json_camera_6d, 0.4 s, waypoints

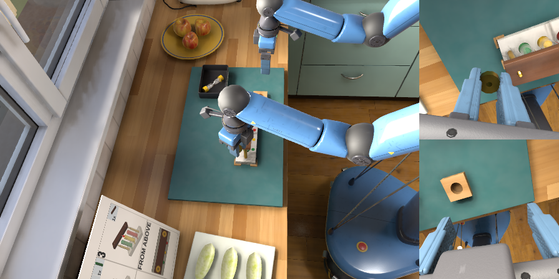R 196 -272 1218, 11 52 84, 22 -84 49, 94. L 82 25 1043, 11 52 85, 61 -71 36, 23. Camera 1066, -11 -52 -85
{"right": {"position": [0.196, -0.272, 1.218], "rotation": [-0.969, -0.132, 0.209, 0.221, -0.842, 0.492], "gripper": 0.094}, "left": {"position": [0.082, 0.025, 1.043], "rotation": [-0.788, -0.473, 0.394, 0.606, -0.710, 0.359], "gripper": 0.023}}

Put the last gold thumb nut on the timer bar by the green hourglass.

{"right": {"position": [0.218, -0.311, 1.245], "rotation": [-0.962, -0.154, 0.225, 0.247, -0.840, 0.483], "gripper": 0.094}, "left": {"position": [0.101, -0.001, 1.059], "rotation": [-0.788, -0.472, 0.395, 0.606, -0.711, 0.357], "gripper": 0.000}}
